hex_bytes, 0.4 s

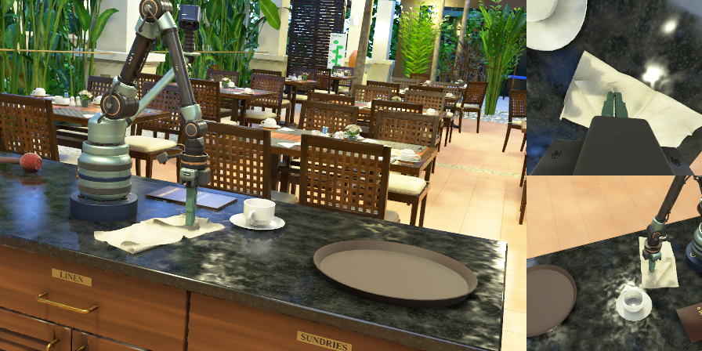R -147 465 1521, 0 100 0, -27 0 -96, 2. Camera 492, 2 21 98, 100 -8 0

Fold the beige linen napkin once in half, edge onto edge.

7DA7CA7328077BD782ED3
